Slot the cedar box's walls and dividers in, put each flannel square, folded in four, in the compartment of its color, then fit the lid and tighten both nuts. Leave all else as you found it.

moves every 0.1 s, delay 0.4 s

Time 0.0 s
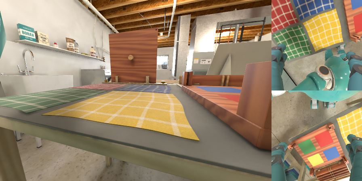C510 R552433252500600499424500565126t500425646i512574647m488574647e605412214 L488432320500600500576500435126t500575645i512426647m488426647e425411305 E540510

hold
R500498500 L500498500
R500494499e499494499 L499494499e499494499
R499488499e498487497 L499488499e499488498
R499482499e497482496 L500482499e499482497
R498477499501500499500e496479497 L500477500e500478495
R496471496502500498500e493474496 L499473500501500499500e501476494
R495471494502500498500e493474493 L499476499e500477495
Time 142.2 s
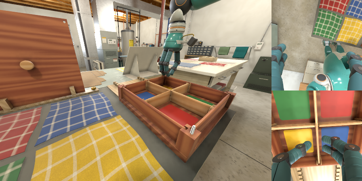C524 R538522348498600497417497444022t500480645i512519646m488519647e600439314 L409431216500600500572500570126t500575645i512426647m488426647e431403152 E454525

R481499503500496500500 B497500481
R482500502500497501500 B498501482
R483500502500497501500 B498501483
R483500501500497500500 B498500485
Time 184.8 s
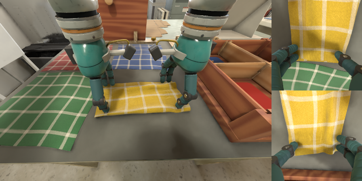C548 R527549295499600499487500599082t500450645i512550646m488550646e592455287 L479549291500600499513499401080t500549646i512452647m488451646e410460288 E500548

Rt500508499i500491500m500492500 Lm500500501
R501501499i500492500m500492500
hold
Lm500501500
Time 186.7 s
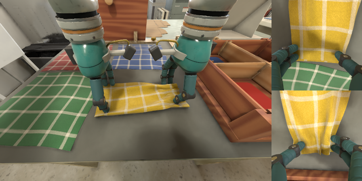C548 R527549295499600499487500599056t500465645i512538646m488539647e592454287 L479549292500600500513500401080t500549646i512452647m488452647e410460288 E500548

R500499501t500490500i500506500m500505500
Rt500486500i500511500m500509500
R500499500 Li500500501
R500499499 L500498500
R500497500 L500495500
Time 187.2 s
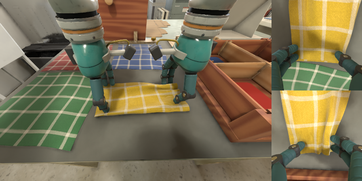C548 R527549295499600499487501599056t500465645i512537646m488539647e592454287 L479549292500600500513500401080t500549646i512452646m488452647e410460288 E500548

R500492500 L501491500
R500487500t500499500 L501487500
R500481500 L500481500
R501478500 L499477500
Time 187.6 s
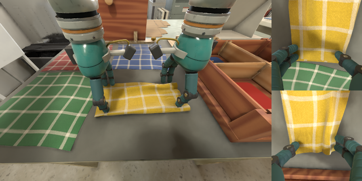C548 R527548295499600499487501599078t500452645i512547647m488547647e592454287 L479548291500600499512499401080t500549646i512452647m488452647e410460288 E500548

R500479500 L500478500
R500484500 L500483500
R500492500 L500491500
R500498500 L500497500
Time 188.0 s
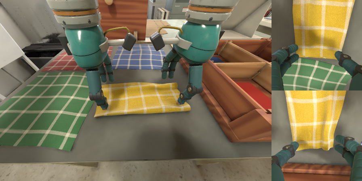C548 R527541295499600500487500599079t500451645i512548646m488547647e594449285 L479542291500600499513500401079t500549646i512452647m488452647e409455288 E500548

hold
hold
R497499500500504500500t500504500i500496500m500496500 L495497499t500497500i500504500m500504500
R495498500500509499500t500512500i500488500m500488500 L489494499t500489500i500512500m500512500
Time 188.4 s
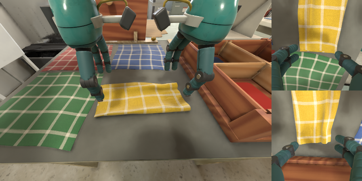C548 R527536295499600499487500599079t500451645i512548646m488547647e594447285 L479536291500600499513499401079t500549646i512452647m488452647e408452287 E500548

R493497500500513499500i500488500m500488500 L483490500500501500500t500489500m500512500
R492497500500517500500t500509500i500488500m500488500 L480488500500502500500t500491500i500512500m500512500
R492497500500518500500t500502500i500498500m500498500 L479486499t500489500i500512500m500512500
R492497500500518500500t500511498i500492499m500492499e491496504 L478487499500501500500t500488500i500511500m500511500
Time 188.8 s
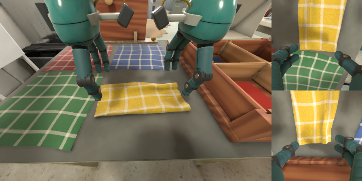C548 R526535295499600499493501600071t500456645i512544647m488543647e593446285 L477534291500600499512499401071t500545646i512456647m488457647e406451286 E500548

R491497500500518500500t500505500i500496500m500496500e490496504 L476489499500501500500t500496499i500503499m500503499e479488484
R491499499500518499500t500502500i500498500m500498500 L475492498500501500500t500488497i500510498m500510498
R490500498500517500500t500510499i500491499m500491499 L475494499500502500500t500496499i500503499m500503499
R490503498500518500500t500500501i500499500m500500501 L474500499t500489498i500508499m500508499
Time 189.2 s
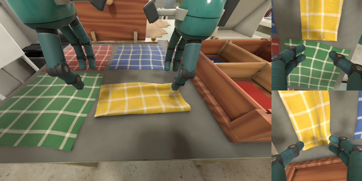C548 R522534295499600500520500598051t500465645i512534646m488533646e590446287 L467528291500600500510500401043t500531646i512471647m488472647e397447280 E500548

R490503498500518500500i500501500m500501500 L474501500t500503501i500498501m500498501
R490503498500517500500t500495501 L474502499500501501500
R489504498500517500500m500502500 L475502499
R489504499501518500500 L475502499500501500500t500502501
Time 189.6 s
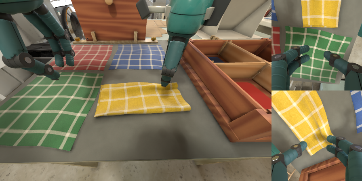C548 R518534294500600500546500589036t500473645i512527646m488527646e586446289 L456526290500600500508500400028t500522644i512477646m488478645e387444272 E500548

R489503500501518500500 L474502500500501500500
R489502499500518500500 L474502500500501500500
R490502498500518500500 L475501500500501500500
R490503499500517500500e490500503 L475501500500501500500
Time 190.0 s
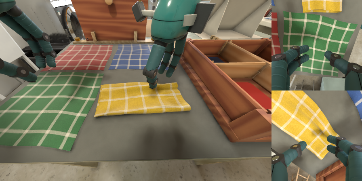C548 R513535293500600500568500573044t500469646i512530646m488530647e582448290 L445526290500600500507500400034t500526645i512475647m488476646e379443264 E500548

R490503499500517500500 L474502499500501500500
R490504499500518500500 L474502498e490495480
R490507499500518500500 L474502499500501501500e491494481
R492511499500517500500 L475502500
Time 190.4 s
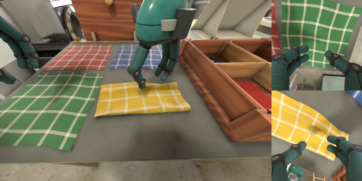C548 R508536293500600500585500552045t500468646i512530646m488530647e577449292 L434527290500600500505500400034t500526646i512475647m488475646e373442255 E500548

R493515500500516501500 L477501500500501500500
R495520499500514501500 L480502500
R497517500500511500500 L484500500500501500500
R498513500500508500500 L488500500
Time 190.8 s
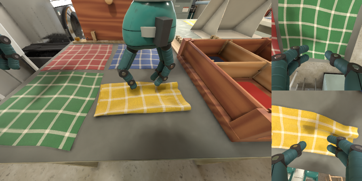C548 R504539293500600500596500527045t500468646i512530646m488530647e573451293 L422527290500600500504500400034t500526646i512475647m488475646e368440246 E500548

R499508500 L494500500
hold
L500500500
hold
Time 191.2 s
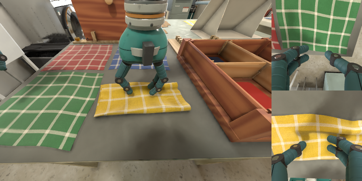C548 R502546292500600500600500510045t500468646i512530646m488530647e570457293 L415528290500600500502500400034t500526646i512475647m488475646e366440240 E500548

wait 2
R500501500
R500502500
R500502500
R499502500
R499502500
R500502500
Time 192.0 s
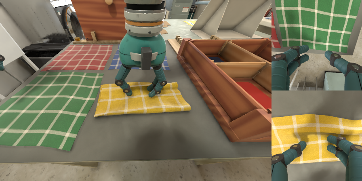C548 R502547292500600500600500510045t500468646i512530646m488530647e570457293 L414528290500600500502500400034t500526646i512475647m488475646e366440240 E500548

hold
R500501500
hold
hold
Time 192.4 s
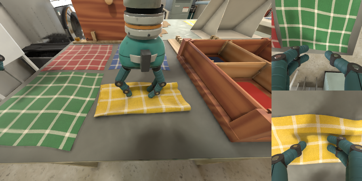C548 R502548292500600500600500510045t500468646i512530646m488530647e570458294 L414528290500600500502500400034t500526646i512475647m488475646e366440240 E500548

hold
Rt500506500i500496501m500495500
R500501500
Rt500506500i500495500m500495500
R500502500t500506500i500494500m500495500
Rt500506500m500495500
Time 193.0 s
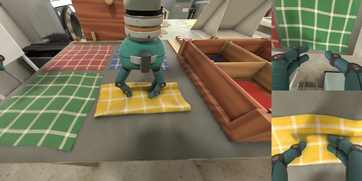C548 R502549293500600500600500510043t500470646i512530646m488530647e570458294 L414528290500600500502500400034t500526646i512475647m488475646e366440240 E500548

Rt500506500i500495500m500495500
Rt500506500i500494500m500495500
R501501500t500507500i500494500m500495500
Rt500507500i500494500m500494500
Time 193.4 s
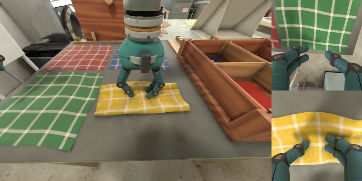C548 R502549293500600500600500510031t500477646i512525647m488524647e570458294 L414528290500600500502500400034t500526646i512475647m488475646e366440240 E500548

Rt500507499i500494500m500494500
Rt500507499i500494500m500494500
Rt500507499i500494499m500494499
Rt500506500i500494500m500494500
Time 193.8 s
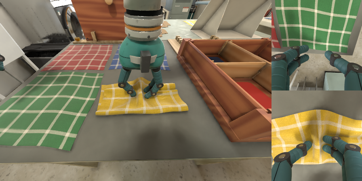C548 R502548293499600500600501510019t500483646i512519647m488519647e570458294 L414528290500600500502500400034t500526646i512475647m488475646e366440240 E500548

Rt500505500i500494500m500494500
Rt500505500i500495500m500495500
Rt500506499i500494499m500494499
Rt500502499i500493499m500493499
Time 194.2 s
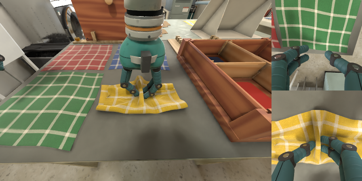C548 R502549293500600500600500510005t500490646i512513647m488512647e570458294 L414528290500600500502500400034t500526646i512475647m488475646e366440240 E500548

hold
Ri500493499m500493499
Ri500493499m500493499
Rt500507497i500495498m500495498
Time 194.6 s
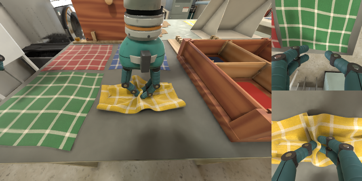C548 R502548293499600500600501510000t500492647i512509647m488508647e570458294 L414528290500600500502500400034t500526646i512475647m488475646e366440240 E500548

R499501500t500517492i500488494m500488494
Rt500525486i500482490m500482490
Rt500526485i500480490m500481490
Ri500481490m500481490
hold
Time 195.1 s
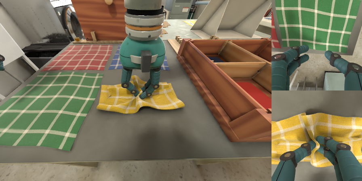C548 R502548293500600500600500510000t500491646i512506647m488505647e570458294 L414528290500600500502500400034t500526646i512475647m488475646e366440240 E500548

hold
R500501499
hold
R500501500
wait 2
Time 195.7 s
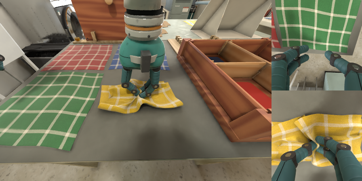C548 R502548293500600500600500510000t500492646i512505647m488504647e570458294 L414528290500600500502500400034t500526646i512475647m488475646e366440240 E500548

R500498500
R500495500
R500491500
R500489500
R500488501501501499500
R500487501
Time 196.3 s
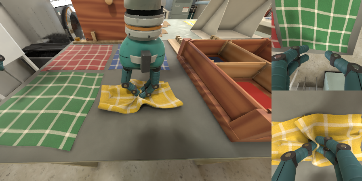C548 R502548292500600500600500510000t500493646i512505647m488504647e570458294 L414528290500600500502500400034t500526646i512475647m488475646e366440240 E500548

R500487500500500500500
R500488500
R500491500
R500494500
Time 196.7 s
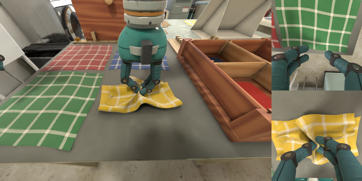C548 R502543293500600501600500509000t500493646i512505647m488504647e571454293 L414528290500600500502500400034t500526646i512475647m488475646e366440240 E500548

R500497500
hold
hold
R500503500
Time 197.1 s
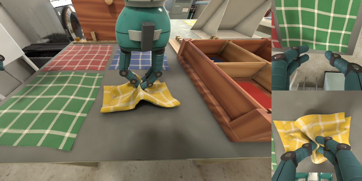C548 R502538293500600501600500509000t500493646i512505647m488504647e571452293 L414528290500600500502500400034t500526646i512475647m488475646e366440240 E500548

R500506501500500499500
R500509501
R500510500
R500511500
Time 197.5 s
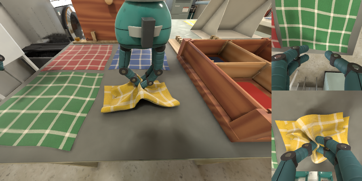C548 R502538293500600501600500509000t500493646i512505647m488504647e571452293 L414528290500600500502500400034t500526646i512475647m488475646e366440240 E500548

R499511500500500499500
R499511500
R500512500
R500509500
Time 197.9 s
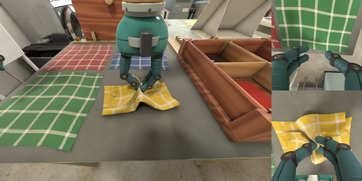C548 R502542293501600501600499509000t500493646i512505647m488504647e570455293 L414528290500600500502500400034t500526646i512475647m488475646e366440240 E500548

R500506499
R500503499500500499500
hold
R501501500
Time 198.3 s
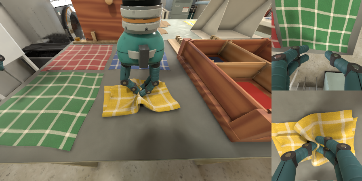C548 R502547293502600501600498509000t500493646i512505647m488504647e569458294 L414528290500600500502500400034t500526646i512475647m488475646e366440240 E500548

hold
hold
hold
Rt500520488i500486492m500486492
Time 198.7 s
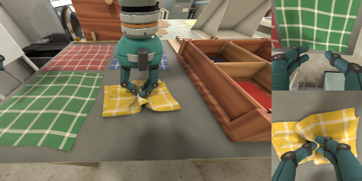C548 R502548293503600501600497509000t500493646i512505647m488504647e568458294 L414528290500600500502500400034t500526646i512475647m488475646e366440240 E500548

Rt500498497i500506499m500507499
Rt500474501i500528501m500531501
Rt500468501i500534501m500537501
Rt500471501i500527501m500530500
Rt500483499i500517499m500516499
Rt500491499
hold
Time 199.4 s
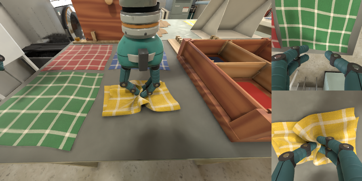C548 R502548293503600501600497509023t500480646i512520647m488520647e568458294 L414528290500600500502500400034t500526646i512475647m488475646e366440240 E500548

hold
hold
hold
hold
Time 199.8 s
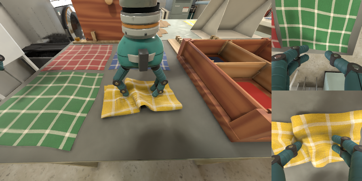C548 R502548293503600501600497509069t500457645i512542647m488542647e568458294 L414528290500600500502500400034t500526646i512475647m488475646e366440240 E500548

R501501500
hold
R501501500
Rt500500501
hold
R501501500t500501500
Rt500501500
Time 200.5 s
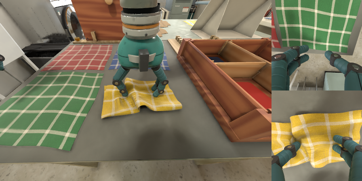C548 R502548293503600501600497509070t500456645i512543647m488543647e569458294 L414528290500600500502500400034t500526646i512475647m488475646e366440240 E500548

hold
R501500500
R501501500
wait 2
Rt500499500
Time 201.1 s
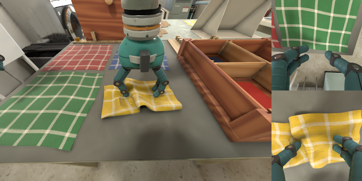C548 R503548293503600501600497509070t500456646i512543647m488543647e569458294 L414528290500600500502500400034t500526646i512475647m488475646e366440240 E500548

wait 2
R501501500
R501502500500500501500
hold
R500503500500500501500
hold
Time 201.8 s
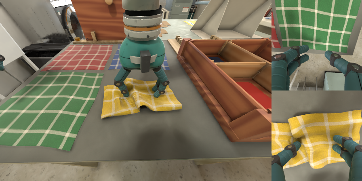C548 R503548293503600501600497509070t500456646i512543647m488543647e569458294 L414528290500600500502500400034t500526646i512475647m488475646e366440240 E500548

hold
hold
hold
Ri500499500
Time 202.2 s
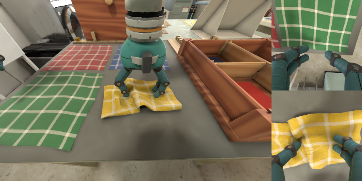C548 R503549293501600501600499509070t500456646i512543646m488543647e570459293 L414528289500600500502500400034t500526646i512475647m488475646e366440240 E500548

hold
hold
hold
R500503500
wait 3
Rt500508500i500491500m500492500
Rt500512500i500488500m500488500
Rt500512500i500488500m500488500
Rt500512500i500488500m500488500
R501503499t500512500i500488500m500488500
Rt500499500i500489500m500488500
R501503500t500507498i500496499m500496499
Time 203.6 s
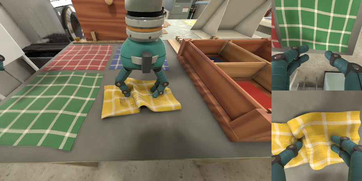C548 R503549293501600501600499509055t500463646i512534647m488536647e570459294 L414528290500600500502500400034t500526646i512475647m488475646e366440240 E500548

Rt500518495i500490497m500489497
Rt500527491i500485494m500484494
Rt500524492i500484495m500483495
R500501500t500516494i500487496m500486496
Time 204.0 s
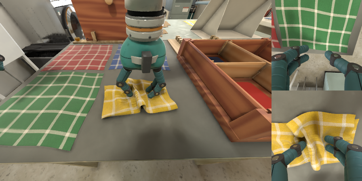C548 R503549293501600501600499509040t500468646i512523646m488525647e571459293 L414528290500600500502500400034t500526646i512475647m488475646e366440240 E500548

R500501500t500505500i500493499m500493499
R500502500t500500502i500497501m500497501 L500500500
R500503500t500498503i500499501m500499501
Rt500497503i500500501m500500501
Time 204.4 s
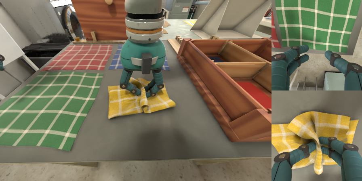C548 R503549293501600501600499509001t500492639i512510642m488512642e570459293 L414528290500600500502500400034t500526646i512475647m488475646e366440240 E500548

R501503499t500496503i500501502m500501502
Rt500496503i500502502m500502502
hold
Rt500496502
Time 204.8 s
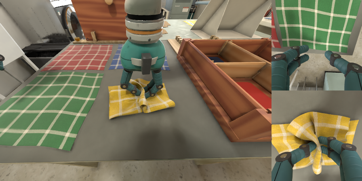C548 R503549293501600501600499509003t500490642i512510644m488511644e570459294 L414528290500600500502500400034t500526646i512475647m488475646e366440240 E500548

hold
hold
Rt500500501i500499500m500499500
R500503500t500508497i500493498m500493498
R500502500t500515493i500487495m500487495
Rt500517491i500485494m500485494
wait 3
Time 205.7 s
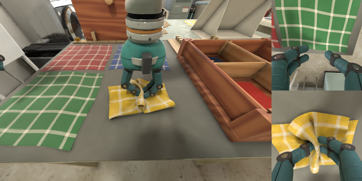C548 R503549293501600501600499509001t500491643i512509645m488510644e570459294 L414528290500600500502500400034t500526646i512475647m488475646e366440240 E500548

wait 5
R500498500
R500495499
R500492499t500517491i500485493
R499489499
R499487500
R500486501m500485494
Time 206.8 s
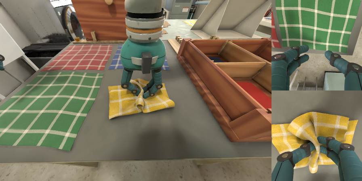C548 R503548293501600501600499509001t500491643i512508645m488509645e570458294 L414528290500600500502500400034t500526646i512475647m488475646e366440240 E500548

R501486500
R501488500
R500491500499500501500t500518491
R500494499
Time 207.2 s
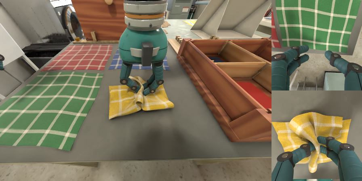C548 R503543293501600501600499509000t500491643i512508645m488509645e571455293 L414528290500600500502500400034t500526646i512475647m488475646e366440240 E500548

R500497500500500500500
R500499500m500485493
hold
Ri500484493
